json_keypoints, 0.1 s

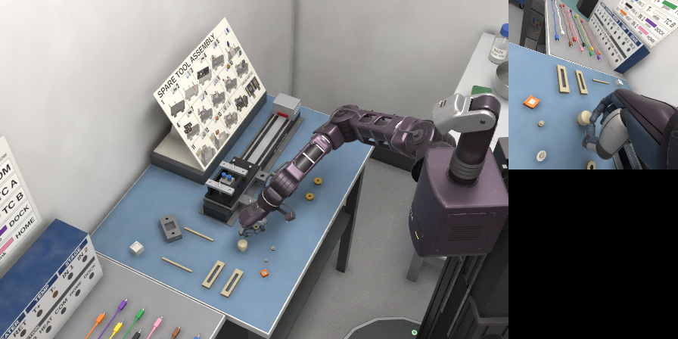R 506 -180 912, 0 0 -100, 97 26 0, 1, tips 14 27 90, 16 45 92, 6 36 58, -8 34 51, -18 34 46. Base. Camera 513 865 2391, -1 -66 -75, -100 4 -2
{"arm": {"points": [505.7, -180.3, 1032.2, 495.3, -183.2, 912.2, 516.0, -177.7, 912.2], "thumb": [14.0, 26.7, 90.3], "index": [16.4, 45.2, 91.5], "middle": [5.7, 36.4, 57.9], "ring": [-8.4, 34.5, 51.2], "little": [-18.4, 34.1, 46.3]}, "base": [0.0, 0.0, 0.000]}

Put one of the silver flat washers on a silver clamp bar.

{"arm": {"points": [536.9, -227.6, 1067.7, 527.0, -230.5, 947.7, 546.7, -225.2, 947.7], "thumb": [14.3, 29.6, 89.1], "index": [16.7, 42.7, 90.3], "middle": [5.6, 36.3, 58.4], "ring": [-8.4, 34.0, 51.5], "little": [-18.1, 34.2, 46.3]}, "base": [-0.1, 0.0, 0.000]}
